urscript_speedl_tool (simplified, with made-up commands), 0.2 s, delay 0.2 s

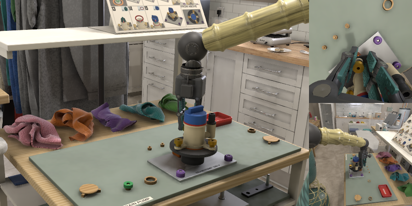R 117 424 1168, 0 100 0, 94 0 -34, 23. Camera 533, 1 30 95, 100 -3 0

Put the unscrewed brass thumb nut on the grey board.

speedl(in_tool([-0.011, -0.037, -0.007, -0.01, 0.03, -2.17]), a=5)
rq_move(220)
